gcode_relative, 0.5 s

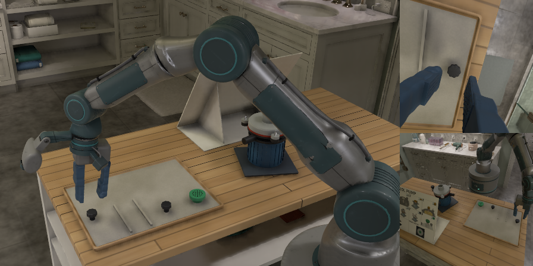R 485 485 90, 0 13 -99, -3 99 13, 38. Camera -511 624 805, 80 -37 -48, -41 -91 2

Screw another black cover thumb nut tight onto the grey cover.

G91 G1 X-0.1 Y-0.6 Z-3.2 A-0.1 B0.1 C0.3 S37.8
